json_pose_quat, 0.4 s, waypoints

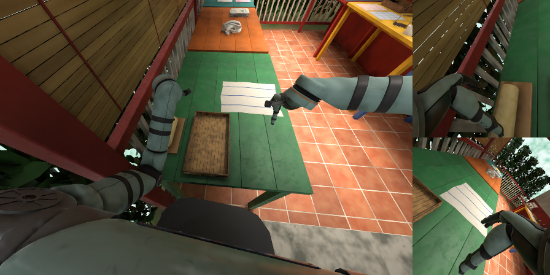R 529 -162 204, 0 0 -100, 100 0 0, 81, tips 13 -10 103, 18 89 104, 3 89 105. L 488 280 163, 0 0 -100, -51 -86 0, 81, tips 13 10 103, 18 -89 104, 3 -89 105. Base. Head 11 52. Camera 105 14 610, 54 12 -83, 19 -98 -2
{"right": {"position": [0.529, -0.162, 0.204], "rotation": [0.001, -0.708, -0.707, 0.001], "gripper": 0.081, "thumb": [0.013, -0.010, 0.103], "index": [0.018, 0.089, 0.104], "middle": [0.003, 0.089, 0.105]}, "left": {"position": [0.488, 0.280, 0.163], "rotation": [0.001, 0.965, -0.263, 0.001], "gripper": 0.081, "thumb": [0.013, 0.010, 0.103], "index": [0.018, -0.089, 0.104], "middle": [0.003, -0.089, 0.105]}, "base": [0.000, 0.000, 0.000], "head": [0.196, 0.912]}

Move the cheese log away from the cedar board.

{"left": {"position": [0.483, 0.289, 0.118], "rotation": [-0.001, 0.999, -0.035, -0.001]}}
